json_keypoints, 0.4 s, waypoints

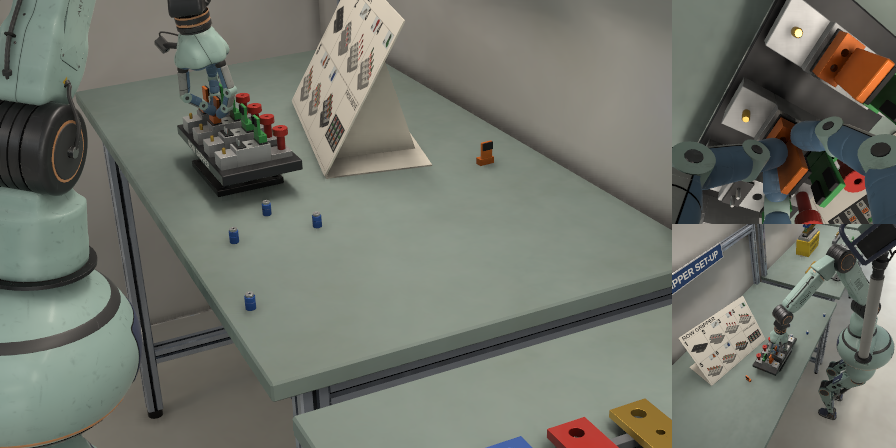R 331 380 117, 14 2 -99, 99 4 14, 11, tips 0 -6 141, 17 4 144, -16 3 144. Base. Camera -128 -1337 724, 33 84 -43, 92 -39 -6
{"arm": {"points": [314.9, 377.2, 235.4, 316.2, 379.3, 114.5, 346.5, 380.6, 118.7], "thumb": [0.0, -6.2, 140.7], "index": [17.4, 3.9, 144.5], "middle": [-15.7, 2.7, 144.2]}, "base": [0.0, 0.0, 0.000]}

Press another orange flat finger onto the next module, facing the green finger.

{"arm": {"points": [315.1, 377.6, 238.2, 320.6, 379.5, 117.9, 340.4, 380.3, 120.5], "thumb": [0.0, -5.2, 140.4], "index": [-0.8, -1.1, 135.9], "middle": [3.2, -1.5, 135.8]}, "base": [0.1, 0.2, 0.000]}
